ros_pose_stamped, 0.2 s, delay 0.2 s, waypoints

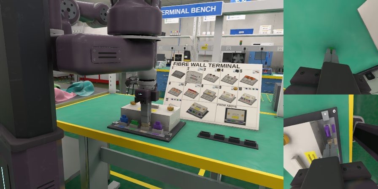R 253 -62 57, 1 0 -100, -96 -26 -1, 5. L 554 188 25, 0 0 -100, -54 -84 0, 5. Base. Camera -290 -544 308, 72 67 -21, 68 -73 2
right_pose: {position: {x: 0.2529, y: -0.0622, z: 0.0566}, orientation: {x: -0.795, y: 0.606, z: -0.004, w: 0.005}}
right_gripper: {position: 0.0049}
left_pose: {position: {x: 0.5536, y: 0.1876, z: 0.0246}, orientation: {x: 0.959, y: -0.284, z: -0.002, w: 0.001}}
left_gripper: {position: 0.0049}
base: {forward: 0.0000, left: 0.0000, turn_left: 0.000}

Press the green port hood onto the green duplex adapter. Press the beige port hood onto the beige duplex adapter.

right_pose: {position: {x: 0.2530, y: -0.0622, z: 0.0565}, orientation: {x: -0.795, y: 0.606, z: -0.001, w: 0.002}}
right_gripper: {position: 0.0199}
left_pose: {position: {x: 0.5532, y: 0.1878, z: 0.0248}, orientation: {x: 0.959, y: -0.283, z: -0.001, w: 0.004}}
left_gripper: {position: 0.0000}
base: {forward: -0.0005, left: 0.0002, turn_left: 0.001}
